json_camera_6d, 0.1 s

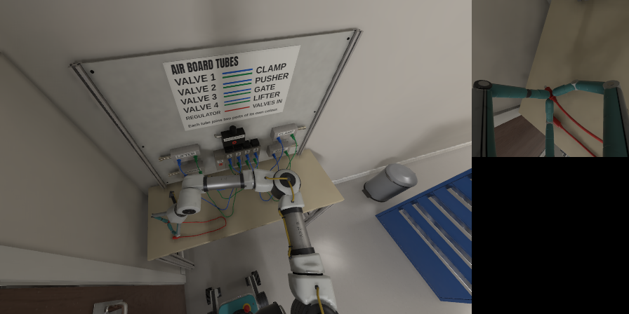R -327 313 808, -55 52 65, 83 30 47, 8, tips 0 -8 165, 11 5 167, -11 4 167. Base. Head -16 53. Camera 863, 0 -59 -80
{"arm": {"position": [-0.327, 0.313, 0.808], "rotation": [-0.047, -0.803, 0.594, 0.832, 0.297, 0.468], "gripper": 0.008, "thumb": [0.000, -0.008, 0.165], "index": [0.011, 0.005, 0.167], "middle": [-0.011, 0.004, 0.167]}, "base": [0.000, 0.000, 0.000], "head": [-0.287, 0.930]}

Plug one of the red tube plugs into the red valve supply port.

{"arm": {"position": [-0.316, 0.293, 0.776], "rotation": [0.110, -0.803, 0.585, 0.808, 0.415, 0.418], "gripper": 0.000, "thumb": [0.000, -0.006, 0.165], "index": [-0.001, 0.002, 0.160], "middle": [0.001, 0.003, 0.160]}, "base": [0.000, 0.000, 0.000], "head": [-0.288, 0.931]}
